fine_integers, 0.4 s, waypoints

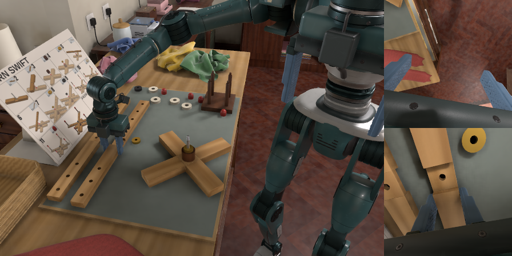R 512 -473 26, 0 -1 -100, -49 87 -1, 35. L 503 97 416, 0 0 -100, 0 100 0, 110. Base. Camera 890 199 645, -59 -54 -59, -67 74 0
51215,-47261,2579,7926,-30377,151,3541,50321,9698,41575,-11,31406,5,11000,0,0,0

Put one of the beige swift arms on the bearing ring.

49092,-42581,7461,5027,-31001,170,1,50287,9723,41597,-11,31403,1,11000,-11,6,-1
